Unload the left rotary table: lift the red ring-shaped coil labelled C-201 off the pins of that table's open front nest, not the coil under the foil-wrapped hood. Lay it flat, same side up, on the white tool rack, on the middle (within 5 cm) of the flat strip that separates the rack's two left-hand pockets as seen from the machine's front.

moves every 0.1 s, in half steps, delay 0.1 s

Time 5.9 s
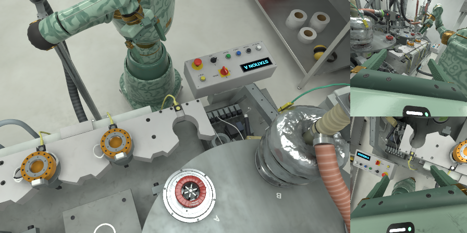C564 R481684404539590481441508419110e395664400 L580682486440506420420504560110e569708580

hold
R501502486500502500500
R509508462498504500500
R516514435498506500500
R519518413498508500500
R522520399496508498500
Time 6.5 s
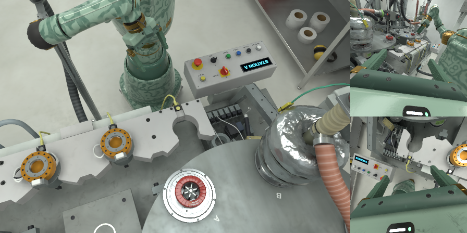C564 R484687394538590479439508421110e395664400 L580682486440506420420504560110e569708580

R524522395494510498500 L498498500
R524524395494510498500
R524524395494510498500
R526524395492510496500
R526526395492510496500e537524471
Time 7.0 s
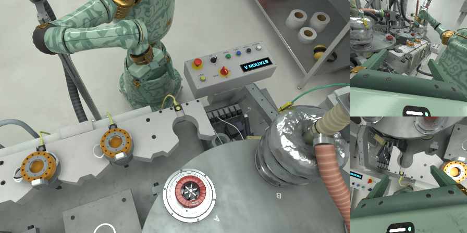C564 R490693367538589473433506426110e401664396 L580682486440506420420504560110e569708580

R526526395492510496500
R528528395490510496500
R530530397490510494500
R530530397490512494500
R528532399488512494500
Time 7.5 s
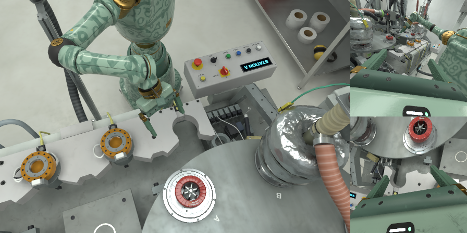C564 R498700340538585464426505432110e411671388 L580682486441506420420504560110e569708580

R530536399486510495500
R532540403486510495500
R535542405486510495500
R533544413486510495500
R529542427488508494500
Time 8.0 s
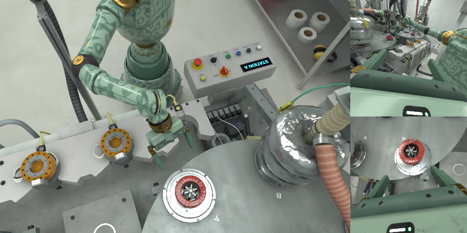C564 R506711314538579453421502439110e426683382 L580682486441506420420504560110e569708580

R524536447490508496500
R519528465490506496500
R511518482
R504508492
R500500498
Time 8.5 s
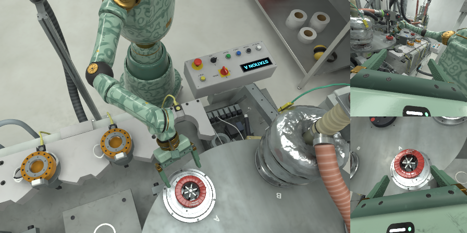C564 R511719303538575446418500443110e436690380 L580682486440506420420503560110e569708580

hold
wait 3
R498496500
hold
hold
hold
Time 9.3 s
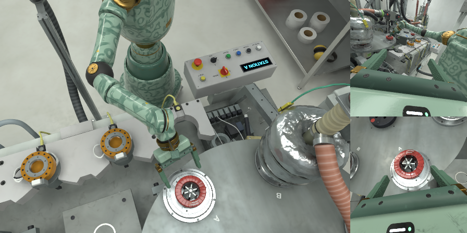C564 R511718303538575445418500443110e437690380 L580682486440506420420503560110e569708580

R504520496
R508540490
R513556481
R517556473
R523546467
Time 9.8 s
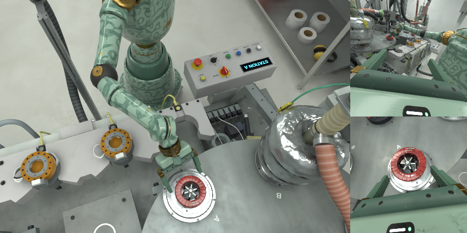C564 R513727300538575446418500443110e440693381 L580682486440506420420504560110e569708580

R525528463
R523512467
R517504477
R508498488
hold
